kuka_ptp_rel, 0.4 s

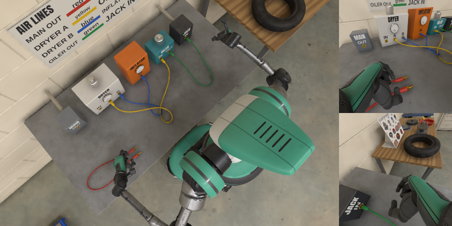R joints 6 53 7 119 28 -94 120, 483 -427 163, 58 24 -78, 0 -96 -29, 13, tips 17 27 106, 17 67 108, 6 43 74, -10 40 66, -21 39 59. L joints -45 48 40 113 98 -57 -13, 322 386 52, -5 -52 -85, -100 8 1, 13, tips 17 -27 106, 17 -67 108, 6 -43 75, -10 -40 66, -21 -39 60. Torso joints 314. Base. Camera 128 291 1347, 17 -17 -97, -69 -72 1

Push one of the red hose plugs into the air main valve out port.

R: GRIP(12.6)
L: PTP_REL {A1 -0.05, A2 -1.29, A3 -1.21, A4 -0.46, A5 -0.14, A6 0.44, A7 -2.29}
